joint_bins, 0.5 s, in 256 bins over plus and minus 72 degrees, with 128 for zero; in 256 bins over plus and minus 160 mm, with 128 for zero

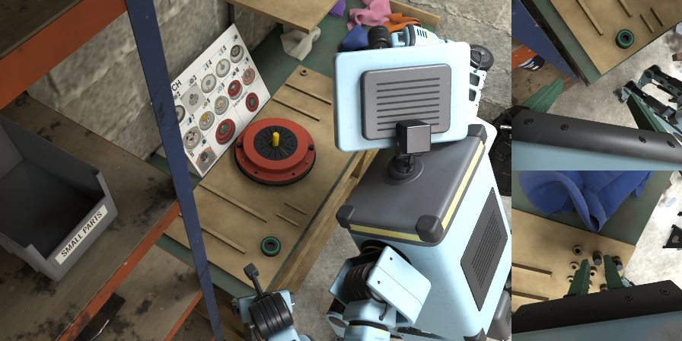R joints 133 88 -88 117 -85 100 -92, 401 -462 68, 0 0 -100, -86 -51 0, 24. L joints 149 115 -78 138 119 -93 -15, 289 398 154, 33 -35 -88, -72 -70 0, 110. Torso joints 300. Base. Camera 89 724 1237, 31 -48 -82, -84 -55 0

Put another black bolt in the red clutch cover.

125 129 126 129 126 124 128 56 128 128 128 128 128 128 128 255 128 128 128 128
